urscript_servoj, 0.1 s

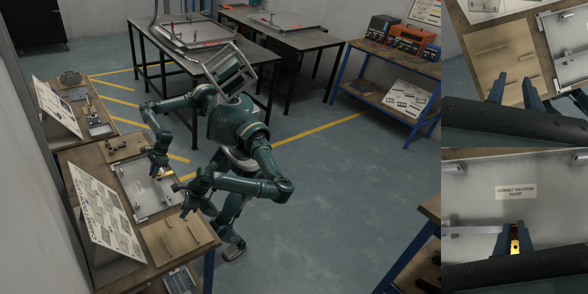R joints 83 19 -84 105 -117 90 77, 469 -5 51, 38 5 -92, 14 -99 0, 13. L joints 88 73 -73 106 -87 82 1, 480 337 138, 32 -21 -92, -53 -85 0, 30. Torso joints 338. Base. Camera 813 1014 1055, -46 -64 -62, -83 55 5
servoj([1.4503, 0.3361, -1.4706, 1.8405, -2.0480, 1.5706, 1.3370]) # right
rq_move(224) # right
servoj([1.5298, 1.2792, -1.2741, 1.8441, -1.5113, 1.4261, 0.0115]) # left
rq_move(185) # left
set_torso([0.338])
set_base([0.000, 0.000, 0.0000])

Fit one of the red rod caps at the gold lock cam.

servoj([1.4380, 0.3377, -1.4797, 1.8387, -2.0614, 1.5586, 1.3378]) # right
rq_move(255) # right
servoj([1.5293, 1.2783, -1.2745, 1.8420, -1.5113, 1.4258, 0.0104]) # left
set_base([0.000, 0.000, 0.0001])
